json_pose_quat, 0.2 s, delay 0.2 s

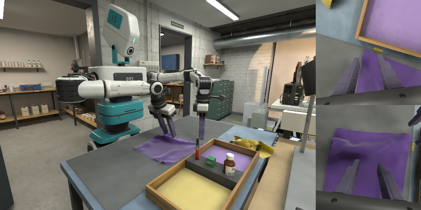R 435 20 73, 0 41 -91, 100 0 0, 42. L 552 131 60, 1 0 -100, 42 -91 0, 42. Base. Camera 892 -532 364, -68 70 -20, 72 70 -1
{"right": {"position": [0.435, 0.020, 0.073], "rotation": [0.148, -0.692, -0.691, -0.146], "gripper": 0.042}, "left": {"position": [0.552, 0.131, 0.060], "rotation": [0.000, -0.976, -0.217, -0.004], "gripper": 0.042}, "base": [0.000, 0.000, 0.000]}

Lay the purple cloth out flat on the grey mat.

{"right": {"position": [0.456, -0.008, 0.068], "rotation": [0.148, -0.692, -0.691, -0.145]}, "left": {"position": [0.548, 0.129, 0.059], "rotation": [0.000, -0.936, -0.352, -0.005]}}
